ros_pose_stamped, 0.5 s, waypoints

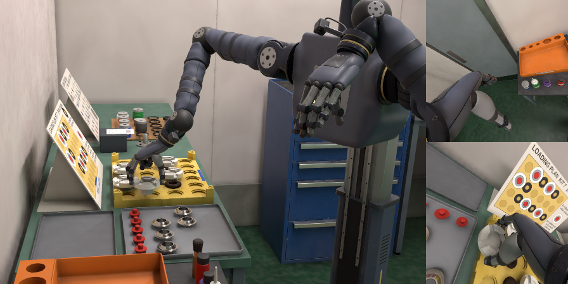R 349 -501 907, 1 0 -100, 76 -65 1, 78, tips 15 1 125, 24 94 126, 6 94 125, -10 43 56, -22 42 51. L 467 249 1272, 0 0 -100, -100 0 0, 96, tips 15 12 123, 21 -106 124, 4 -106 125, -13 -107 122, -28 -104 102. Base. Camera 1276 875 1524, -63 -72 -28, -76 65 3
right_pose: {position: {x: 0.3486, y: -0.5005, z: 0.9069}, orientation: {x: 0.908, y: 0.420, z: 0.002, w: 0.002}}
right_gripper: {position: 0.0783}
right_thumb: {thumb_x: 0.0153, thumb_y: 0.0006, thumb_z: 0.1247}
right_index: {index_x: 0.0239, index_y: 0.0941, index_z: 0.1259}
right_middle: {middle_x: 0.0059, middle_y: 0.0937, middle_z: 0.1254}
right_ring: {ring_x: -0.0104, ring_y: 0.0425, ring_z: 0.0559}
right_little: {little_x: -0.0219, little_y: 0.0417, little_z: 0.0511}
left_pose: {position: {x: 0.4675, y: 0.2494, z: 1.2723}, orientation: {x: 0.707, y: -0.707, z: 0.000, w: 0.000}}
left_gripper: {position: 0.0960}
left_thumb: {thumb_x: 0.0151, thumb_y: 0.0120, thumb_z: 0.1231}
left_index: {index_x: 0.0211, index_y: -0.1057, index_z: 0.1242}
left_middle: {middle_x: 0.0040, middle_y: -0.1062, middle_z: 0.1253}
left_ring: {ring_x: -0.0125, ring_y: -0.1069, ring_z: 0.1215}
left_little: {little_x: -0.0281, little_y: -0.1044, little_z: 0.1022}
base: {forward: 0.0000, left: 0.0000, turn_left: 0.000}

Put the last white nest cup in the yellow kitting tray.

right_pose: {position: {x: 0.3151, y: -0.5230, z: 0.9020}, orientation: {x: 0.895, y: 0.447, z: 0.002, w: 0.001}}
right_gripper: {position: 0.0634}
right_thumb: {thumb_x: 0.0163, thumb_y: 0.0106, thumb_z: 0.1257}
right_index: {index_x: 0.0235, index_y: 0.0896, index_z: 0.1265}
right_middle: {middle_x: 0.0060, middle_y: 0.0890, middle_z: 0.1254}
right_ring: {ring_x: -0.0101, ring_y: 0.0424, ring_z: 0.0559}
right_little: {little_x: -0.0214, little_y: 0.0417, little_z: 0.0510}
left_pose: {position: {x: 0.4677, y: 0.2497, z: 1.2722}, orientation: {x: 0.707, y: -0.707, z: 0.000, w: 0.000}}
base: {forward: 0.0001, left: -0.0001, turn_left: 0.000}
